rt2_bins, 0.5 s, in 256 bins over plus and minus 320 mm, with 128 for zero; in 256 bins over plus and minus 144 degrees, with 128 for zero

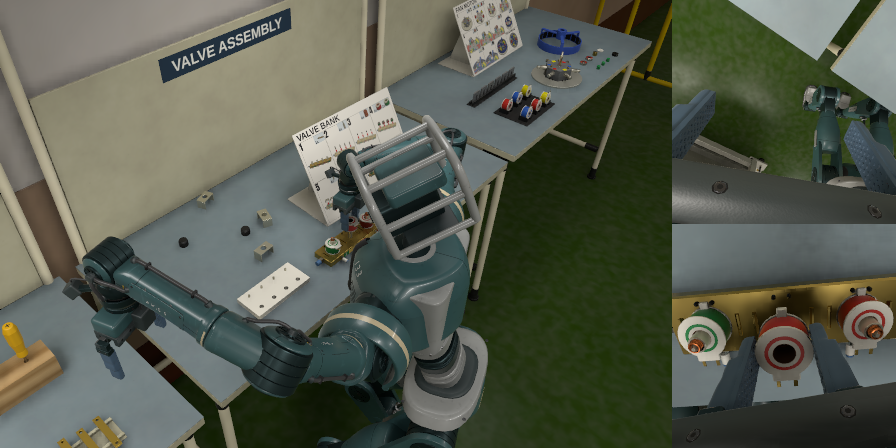R 297 -336 899, -1 0 -100, -20 -98 0, 43. L 395 427 1188, 0 0 -100, 0 -100 0, 110. Base. Camera -177 885 2039, 29 -69 -66, -92 -39 0

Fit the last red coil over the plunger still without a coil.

0 128 128 122 128 128 128 167 128 128 128 128 128 128 0 128 128 128
